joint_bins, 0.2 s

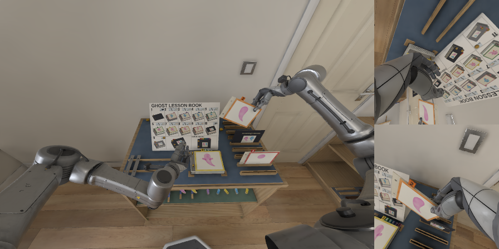R joints 20 71 3 109 78 -80 44, 598 -477 1092, -4 41 -91, 98 -17 -12, 0, tips 17 41 134, 25 57 136, 7 56 134, -11 55 132. L joints 63 31 -105 124 -20 -74 -67, 522 -84 975, 85 -48 21, -9 25 96, 36, tips 14 -25 134, 26 -77 135, 7 -77 135, -11 -43 71. Torso joints 756. Base. Head -12 41. Camera 137 -20 1462, 73 -15 -67, -20 -98 0

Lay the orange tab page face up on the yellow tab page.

125 124 131 130 134 129 133 0 128 128 128 128 128 128 128 128 128 128 128 128 134 131 119 124 116 135 117 89 128 128 128 128 128 128 128 128 128 128 128 128 128 128 128 128 128 128
